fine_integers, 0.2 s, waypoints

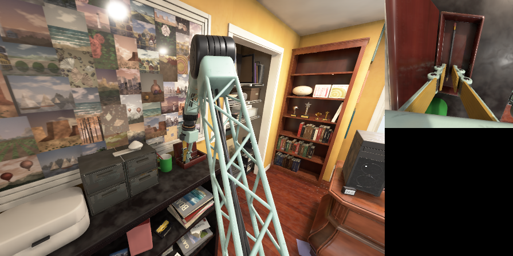R 754 -396 31, 12 0 -99, -99 -1 -12, 20. Camera 51 149 545, 72 -62 -30, -65 -76 0
75419,-39554,3130,-21713,21471,-1269,1994

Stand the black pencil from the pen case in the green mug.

75453,-39503,2865,-21700,21461,-1307,2000
